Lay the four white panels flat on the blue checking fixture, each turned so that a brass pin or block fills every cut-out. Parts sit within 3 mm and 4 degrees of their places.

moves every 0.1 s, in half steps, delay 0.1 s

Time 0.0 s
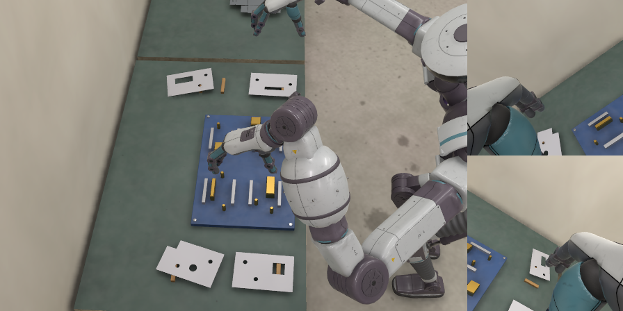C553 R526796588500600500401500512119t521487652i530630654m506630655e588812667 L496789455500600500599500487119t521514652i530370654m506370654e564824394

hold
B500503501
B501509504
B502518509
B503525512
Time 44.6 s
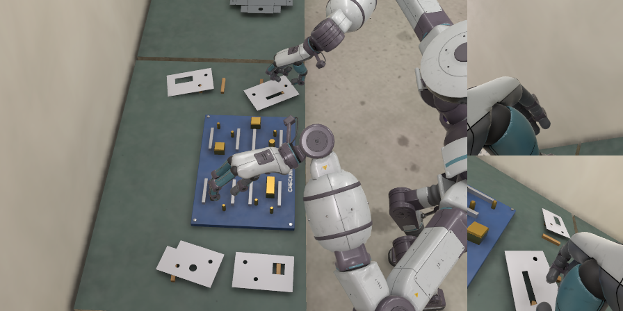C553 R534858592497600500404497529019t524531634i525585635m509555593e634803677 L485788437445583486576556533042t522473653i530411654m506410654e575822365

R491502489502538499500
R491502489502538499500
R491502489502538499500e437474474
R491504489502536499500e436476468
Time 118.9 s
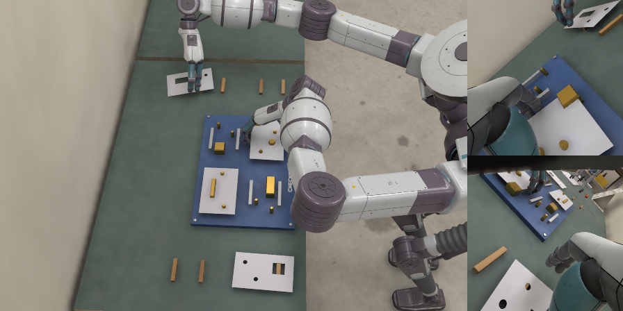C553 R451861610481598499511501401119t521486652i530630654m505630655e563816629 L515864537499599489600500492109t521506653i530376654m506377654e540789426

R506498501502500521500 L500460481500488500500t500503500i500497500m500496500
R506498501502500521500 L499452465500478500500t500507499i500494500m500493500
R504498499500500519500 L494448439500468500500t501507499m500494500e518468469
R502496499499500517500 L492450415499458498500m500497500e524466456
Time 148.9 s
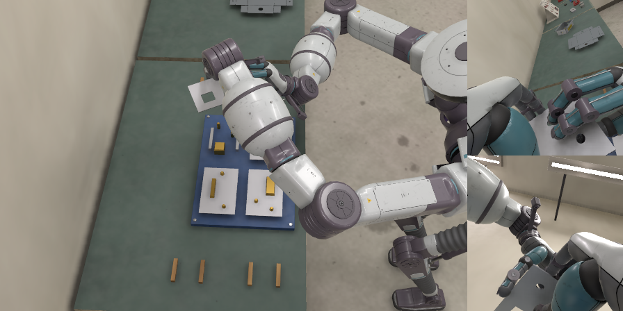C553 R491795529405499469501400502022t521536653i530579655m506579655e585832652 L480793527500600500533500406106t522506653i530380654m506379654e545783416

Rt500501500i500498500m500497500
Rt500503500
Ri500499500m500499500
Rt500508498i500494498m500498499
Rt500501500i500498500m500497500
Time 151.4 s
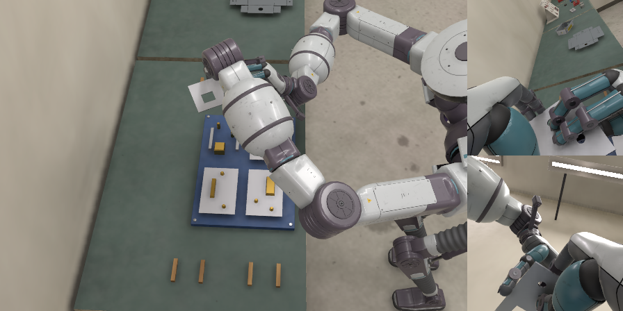C553 R491795528405499469501400502000t521548653i529565655m506566654e585833651 L481793527500600500533501406107t521506653i530380654m506378654e545783416

L500476500t500501500i500499500m500498500
L501460502t500501500i500499500
R500498500498500501500 L501452502t500503500i500496500m500497500
R500498500494498499500 L500456500500498500500t500505499i500495500m500494500
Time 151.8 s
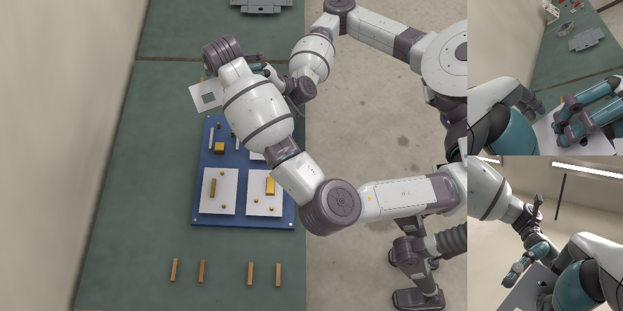C553 R490795528405499469501400502000t521548653i529565655m506566654e585833651 L481788527500600501533501406110t521508653i530378654m506377654e545781418

R501500502488494496500 L500466500500496500500t500505499i500494499m500493500
R499500503477490491500e499508498 L501472497500490500500i500496499m500495500
R498498504467484486500 L502472496498486501500
R498496504455480479500 L504468492498480501500e514468493
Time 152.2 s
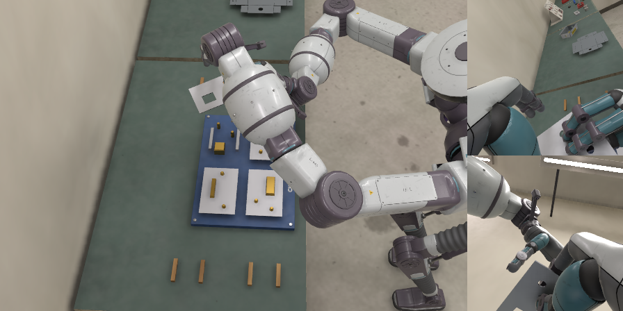C553 R491795529406499465497401511000t521548653i529565655m506566654e584834651 L481780527500600501536501407119t521513652i530371654m505370654e546777420

R497498507445476471500 L506468494498474501500e518464491
R497496507437472462500e497524492 L507472493498470501500e520466487
R496498508432468454500e499518496 L509478492498468501500e519468485
R496498508430468448500e503508501 L509486492499466503500
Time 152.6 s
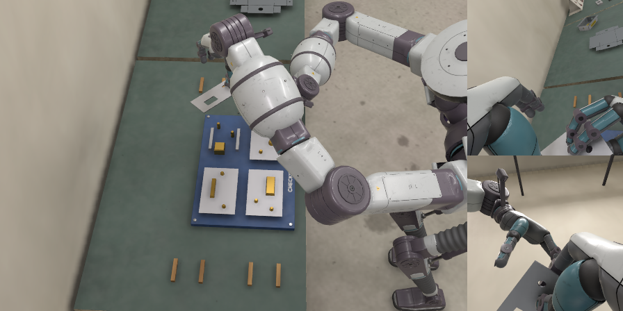C553 R490794529414501449473414544000t521548653i529565655m506566654e584839649 L482774526500600499552500415119t521514652i530370653m505370654e549770418

R496502508434468443500e507496507 L510494493499466503500
R494510506439470440500e510490512 L511504495498466501500
R494522506443470435500e515484516 L512516497498466501500
R496534508448470429500e521476525 L511528498498466501500
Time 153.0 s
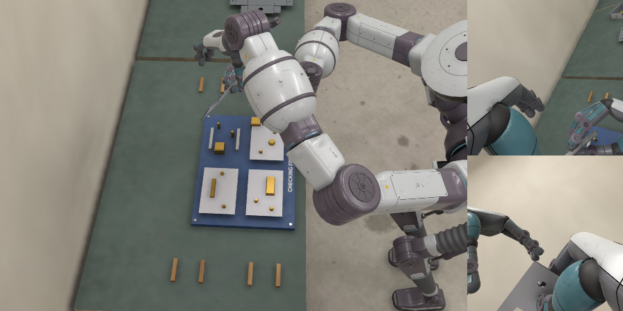C553 R490795529430503429434462564000t521548653i529565655m506566654e585840650 L484773524499600499572500430119t521514652i530370653m505370654e553764415

R496542508454470427500e526468528 L511540498498466501500e501508490
R494546506461472430500e523464528 L510548501498468501500e489524495
R492548505467474431500e520462523 L508554502498470501500
R494548506472476432500e514464517 L506560501498472501500
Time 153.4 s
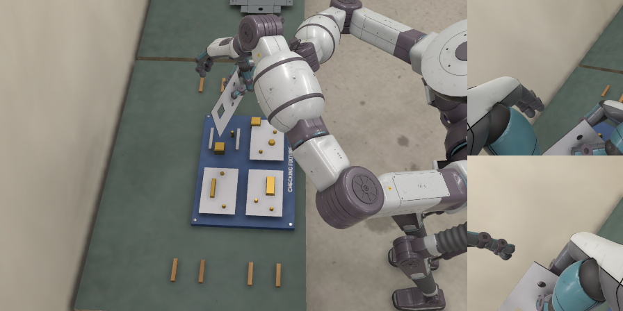C553 R489805530451506413417529548000t521548653i529565655m506566654e591833656 L486782524499600498588500453119t521514652i530370653m505369654e553766413

R494542506479478435500e503484505 L507558500498474501500
R496542505482476436500e485520484 L508562502498474501500
R493546504483474427500e471534471 L508566502498472501500
R492548503486474421500 L507572503497470499500
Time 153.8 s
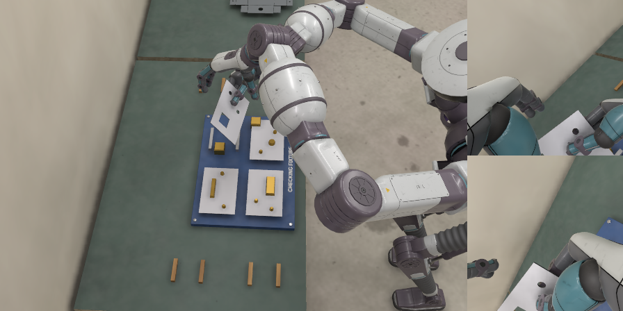C553 R489814531470508405436572527000t521548653i529565655m506566654e589836654 L488794524499600497596500471119t521514652i530370653m505369654e553767412

R491534501490474423500 L505564504498470501500
R496526501494476430500 L507558503498472501500
R497514502498480442500 L507544503498478501500
R496506501501484454500 L504534502498482501500
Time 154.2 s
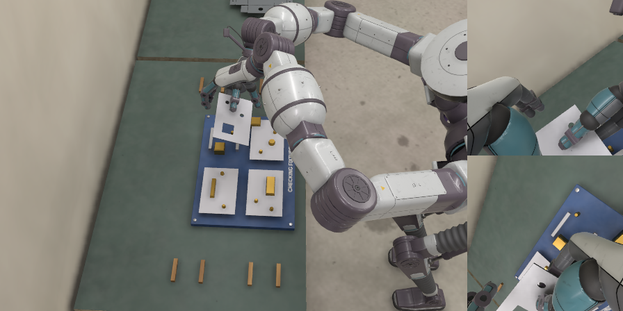C553 R488821531491511401480597512000t521548653i529565655m506566654e579835646 L489808525499600496600501492119t521514652i530370653m505369654e550769415

R497502499502488470500 L503522501498488501500
R497502499502492482500 L503514501499492498500
L503506501
L501502502
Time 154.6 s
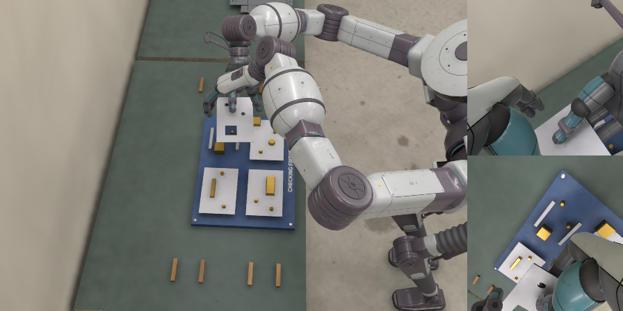C553 R488822531500512401500599512000t521548653i529565655m506566654e574833641 L489812525500600495600500501119t521514652i530370653m505369654e550770417

R500500500502500499500
hold
hold
hold
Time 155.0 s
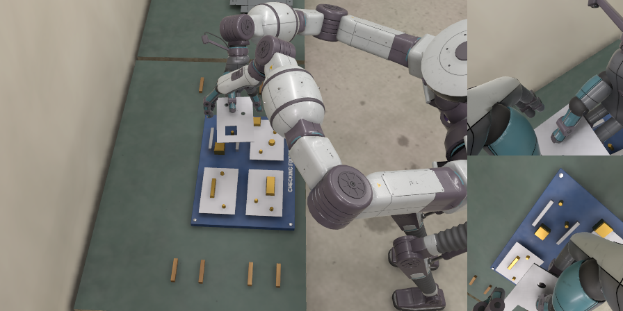C553 R488822531500513401500599513000t521548653i529565655m506566654e574833641 L489812525500600495600500500119t521514652i530370653m505369654e550770417

hold
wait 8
L502512492500500507500
L502524484502498511500e506508477
L502526484e507504478
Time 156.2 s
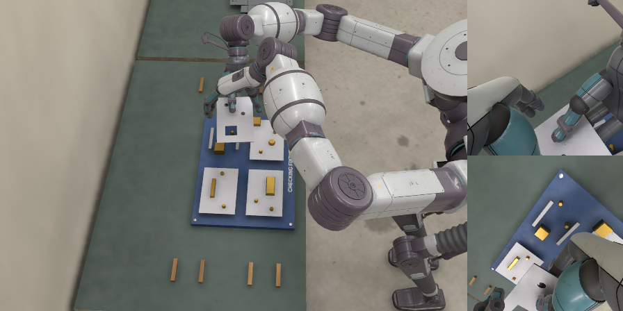C553 R488822531500513401500599513000t521548653i529565655m506566654e574833641 L489814524497600495600503500119t521514652i530370653m505369654e550770416

L500518493499500503500e502504492
L500516500
L498520501500500500500
L497520499
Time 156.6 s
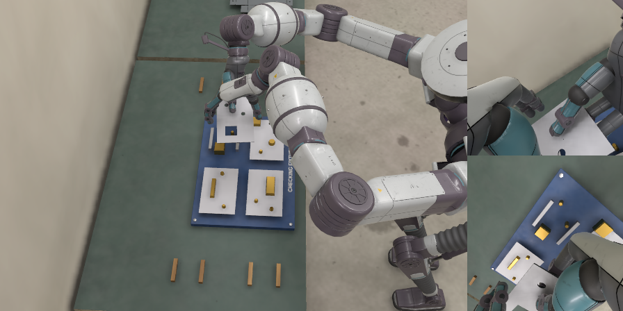C553 R488822531500513401500599513000t521548653i529565655m506566654e574833641 L489818523494600495600506501119t521514652i530370653m505369654e550772413

L499518498
L500512500
Lt500493501i500506501m500502500
L503502501m500505500
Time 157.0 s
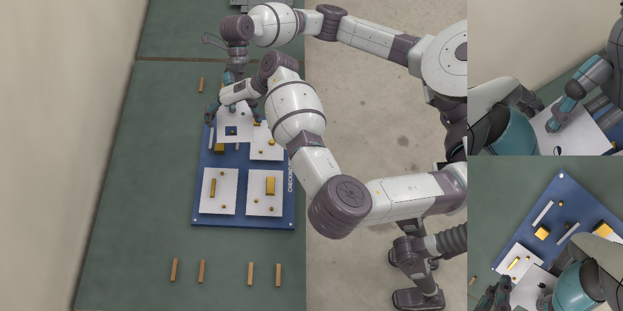C553 R488822531500513401500599513000t521548653i529565655m506566654e574833641 L489821522495600496600505501119t521514652i530370653m505369654e550774413

L504500499t500493501i500507501m500507500
L504500499t500495500i500505500
Li500502500m500505500
Lt500497501m500501501
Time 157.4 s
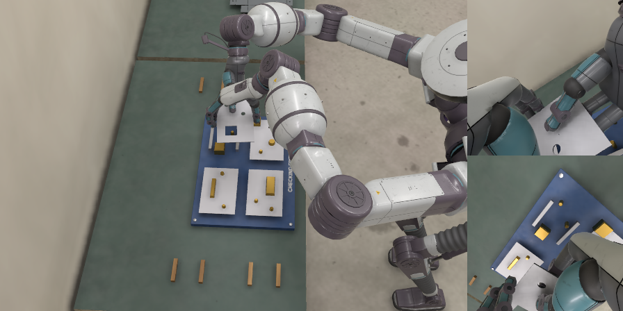C553 R488822531500513401500599513000t521548653i529565655m506566654e574833641 L490821522495600496600505501107t521505653i530378654m506377654e550774413

Lt500493501i500505501m500501500
Lt500491502i500506502m500501500
Li500507502
L497500499
Li499508501m500502500
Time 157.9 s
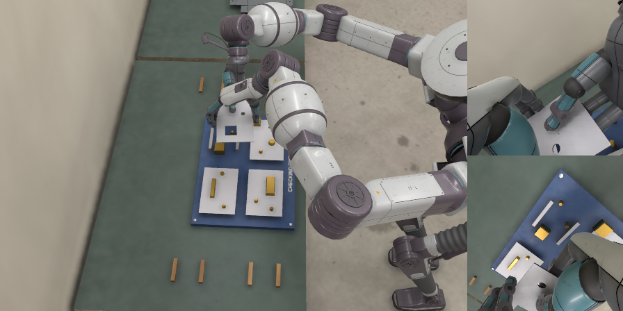C553 R488822531500513401500599513000t521548653i529565655m506566654e574833641 L490821522495600496600505501105t521503653i530377655m506378654e550774413

L497500499t500490501i499509501
Lt501488501m500502500
Lt501488502
Lt501490501i500506501
Lt500493501i500504501m500501500
Lt500497500i500501500m500501500
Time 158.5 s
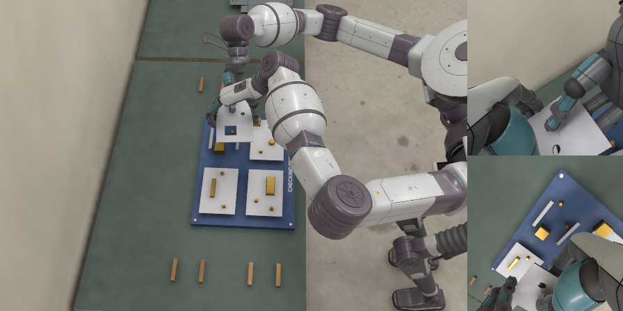C553 R488822531500513401500599513000t521548653i529565655m506566654e574833641 L489821522495600496600505501105t521504653i530379654m506379654e549774413

L500500500498500501500t500501500i499500500m500499500
Li500499500
Lm500498500
Lt500500501i500499500m500498500
Lt500502500i500497500m500496500
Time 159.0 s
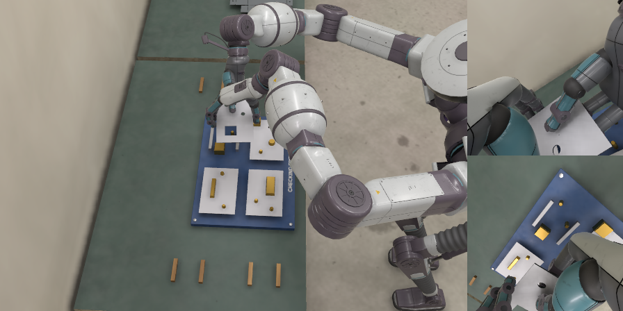C553 R488822531500513401500599513000t521548653i529565655m506566654e574833641 L489821522494600495600506501108t521506653i530377654m506378654e549774413

Lt500506499i500496500m500494500
Lt501508498i500494499m500494500
hold
Lt500503500
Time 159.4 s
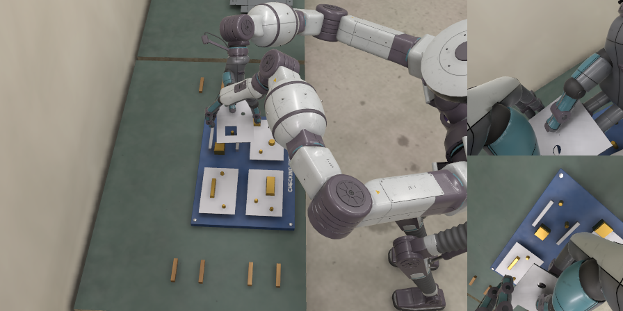C553 R488822531500513401500599513000t521548653i529565655m506566654e574833641 L489821522494600495600506501119t521512652i530372654m506372655e549774413

hold
hold
hold
L500498500501500497500
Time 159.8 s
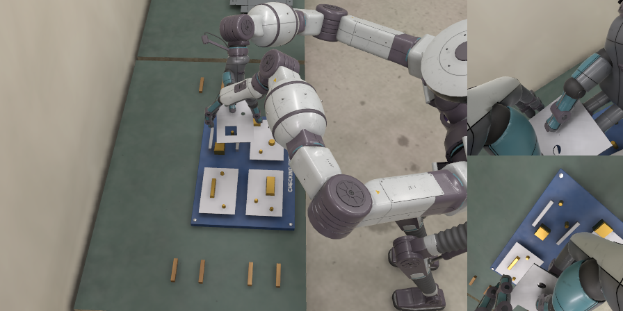C553 R488822531500513401500599513000t521548653i529565655m506566654e574833641 L489821522494600495600506501119t521515652i530370653m505370655e549774413

hold
Rt504518494i500486494m499495498 L500496500501500497500
L500496500501500497500
L500496500501500497500
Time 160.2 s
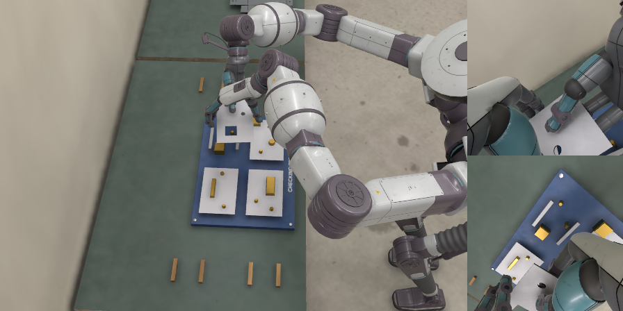C553 R488822531500513401500599513000t522548653i529565655m506566654e574833641 L489821522496600495600504501119t521515652i530370653m505370655e549774413

L500498500501500497500t500498501i500506501m500502500
Lt500495502m500505500
L503500501t500493502i500507501m500506500
L504500499t500495501i500505500m500505500
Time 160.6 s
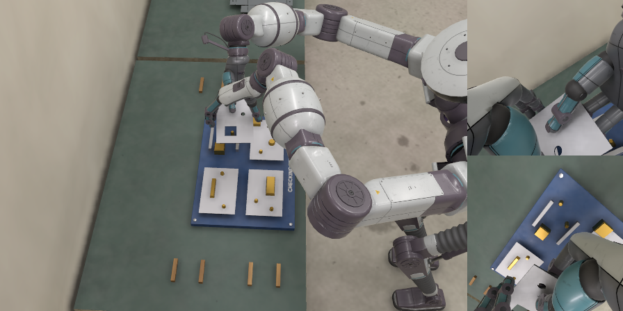C553 R488822531500513401500599513000t522548653i529564655m505566654e574833641 L489820522498600496600502501116t521511653i530376654m506373654e549774413

L504500499t500495500i500501500m500505500
Lt500496500m500505500
Lt500499500i500503501m500501500
Lt500497501i500507501m500501500
